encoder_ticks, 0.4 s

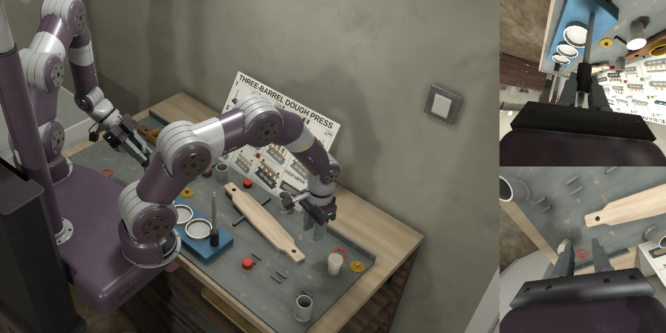R joints 25 33 35 74 0 37 -5, 458 -378 141, 0 0 -100, 34 94 0, 34. L joints 25 24 27 126 -100 -46 4, 345 147 189, 22 -68 -70, 95 31 0, 24. Torso joints 776. Base. Camera -467 -836 1226, 61 45 -65, 62 -78 4
2338,2424,2447,2895,2047,2473,1988,34,2330,2321,2361,3476,913,1528,2098,24,776,0,0,2048

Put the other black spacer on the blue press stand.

2338,2425,2446,2894,2047,2474,1988,34,2327,2417,2432,3390,999,1539,1982,20,776,0,0,2048
